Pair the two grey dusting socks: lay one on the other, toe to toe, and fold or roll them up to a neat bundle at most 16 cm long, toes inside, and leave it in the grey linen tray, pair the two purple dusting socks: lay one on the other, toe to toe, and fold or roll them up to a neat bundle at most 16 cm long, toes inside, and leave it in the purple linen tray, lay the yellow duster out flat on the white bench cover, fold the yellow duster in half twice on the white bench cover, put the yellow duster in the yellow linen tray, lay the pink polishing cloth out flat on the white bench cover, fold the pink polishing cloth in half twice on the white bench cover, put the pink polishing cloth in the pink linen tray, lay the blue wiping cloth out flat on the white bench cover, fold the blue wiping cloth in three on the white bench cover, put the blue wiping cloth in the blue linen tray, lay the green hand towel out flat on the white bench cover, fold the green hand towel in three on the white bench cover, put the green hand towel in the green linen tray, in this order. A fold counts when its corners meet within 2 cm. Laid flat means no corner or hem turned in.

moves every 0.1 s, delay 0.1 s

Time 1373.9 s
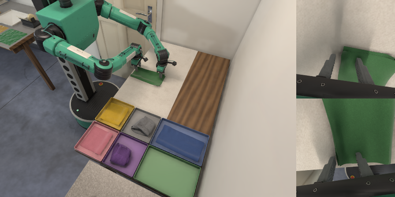C551 R483751530505599511458512410046e437674445 L531751510505599511458512410046e495694591

R499498500 L499499500
R499493499 L502501501499501500500
R498489499e501492498 L505502502499501501500
R498490497498497499500 L507502504499500501500
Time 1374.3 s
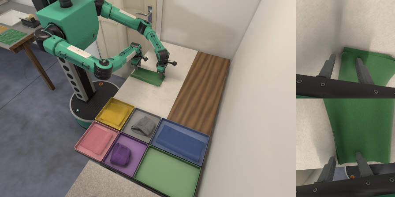C551 R483750530505599511458512410046e437674444 L532751510505599510457511410046e495694592

R498494496496494498500 L509501505e501496500
R498496495494492497500 L510500507
R498497494493491496500 L511500508
R498496493493490496500 L509501508
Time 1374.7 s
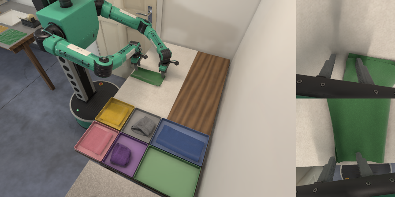C551 R483747528508600505466507406046e438669445 L536752513504599509457510410046e496693592

R497496493493490496500 L507501506
R497496493492489496500 L503501504
R497495493492489496500 L501502503
R498495493491488496500
